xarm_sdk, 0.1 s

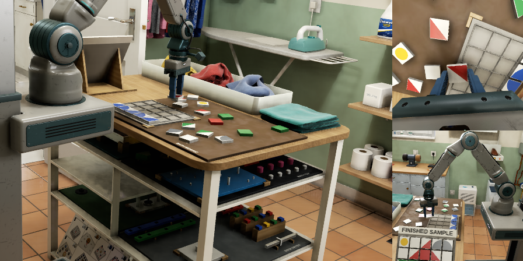R 551 1 74, 0 0 -100, -96 -29 0, 41. Base. Camera -800 -1265 523, 72 62 -30, 67 -74 8
arm.set_servo_cartesian([551.5, 0.9, 73.5, -179.9, -0.1, -73.3])
arm.set_gripper_position(317)
base.move(0.0, 0.0, 0.0)

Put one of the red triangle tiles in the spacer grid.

arm.set_servo_cartesian([530.5, 11.5, 61.4, -179.9, -0.1, -93.8])
arm.set_gripper_position(279)
